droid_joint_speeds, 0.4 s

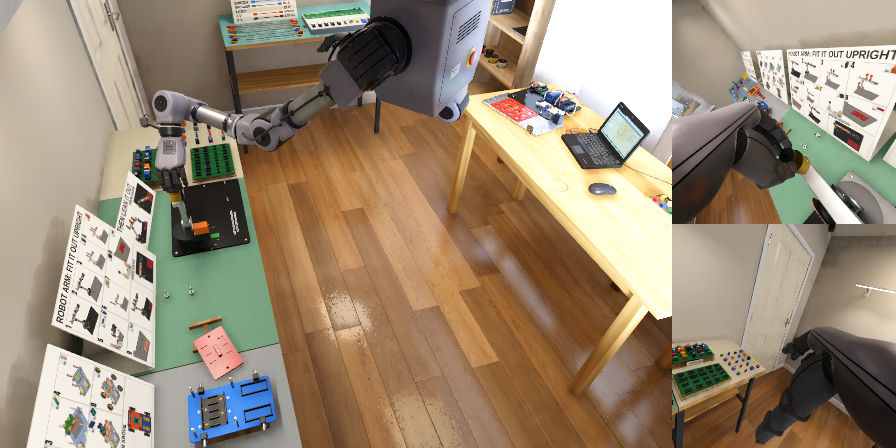R joints -8 14 136 10 -64 29, 473 -277 1247, 43 27 -86, 90 -22 38, 96, tips 15 -12 123, 26 105 124, 5 106 125, -16 106 122, -40 102 103. L joints 42 5 49 -29 -109 116, 550 423 1116, 1 0 -100, 57 -82 0, 17, tips 15 -32 124, 22 -66 126, 5 -64 125, -12 -59 121, -31 -60 109. Torso joints 795. Base. Camera -427 1020 1947, 41 -60 -69, -83 -56 0

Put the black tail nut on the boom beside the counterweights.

[0.00, 0.00, 0.00, 0.00, 0.00, 0.00, 0.00, 0.000, 0.000, 0.000, 0.000, 0.000, 0.000, 0.000, 0.000, 0.000, 0.000, 0.000, 0.000, 0.000, 0.000, 0.000, -0.02, -0.01, 0.02, 0.00, -0.01, 0.00, 0.98, -0.002, 0.007, 0.003, 0.000, -0.003, -0.001, 0.000, 0.000, 0.000, 0.000, 0.000, 0.000, 0.000, 0.000, 0.000, 0.000, 0.000, 0.000, 0.000]
